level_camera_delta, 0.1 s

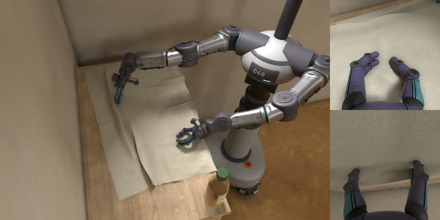R -202 899 805, -40 91 -9, 16 -3 -99, 83, tips 0 -49 96, 8 50 97, -8 50 97. L 58 899 576, -89 44 -13, -3 22 97, 19, tips 0 15 96, 8 -15 97, -8 -15 97. Camera 1790, 0 78 62, 100 0 0

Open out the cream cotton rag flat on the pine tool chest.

R507501504501499496500t500500501i500498501m500499500 L515502497500499497501t500501500i500500500m500500500
